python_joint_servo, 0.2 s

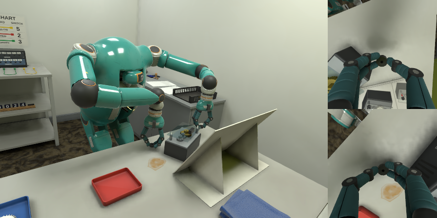R joints 85 49 -76 114 -106 84 -137, 404 -95 31, -1 -1 -100, 75 66 -1, 15, tips 0 -17 145, 12 14 145, -12 16 146. L joints 81 55 -59 98 -101 92 116, 506 173 82, -2 0 -100, 54 84 -1, 15, tips 0 18 145, 12 -13 145, -12 -16 146. Torso joints 430. Base. Camera 936 -712 519, -58 74 -35, 76 64 9
right.servo_j([1.490, 0.858, -1.318, 1.997, -1.850, 1.466, -2.398])
right.gripper.move(0.015)
right.move_thumb(0.000, -0.017, 0.145)
right.move_index(0.012, 0.014, 0.145)
right.move_middle(-0.012, 0.016, 0.146)
left.servo_j([1.420, 0.953, -1.025, 1.710, -1.765, 1.607, 2.025])
left.gripper.move(0.015)
left.move_thumb(0.000, 0.018, 0.145)
left.move_index(0.012, -0.013, 0.145)
left.move_middle(-0.012, -0.016, 0.146)
torso.move(0.430)
base.move(0.000, 0.000, 0.000)

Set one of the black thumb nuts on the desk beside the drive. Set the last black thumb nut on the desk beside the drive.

right.servo_j([1.470, 0.847, -1.334, 1.982, -1.879, 1.449, -2.396])
right.gripper.move(0.000)
right.move_thumb(0.000, -0.007, 0.141)
right.move_index(0.012, 0.008, 0.143)
right.move_middle(-0.012, 0.006, 0.143)
left.servo_j([1.371, 0.930, -1.063, 1.682, -1.820, 1.535, 1.862])
left.gripper.move(0.001)
left.move_thumb(0.000, 0.008, 0.141)
left.move_index(0.012, -0.007, 0.143)
left.move_middle(-0.012, -0.008, 0.143)
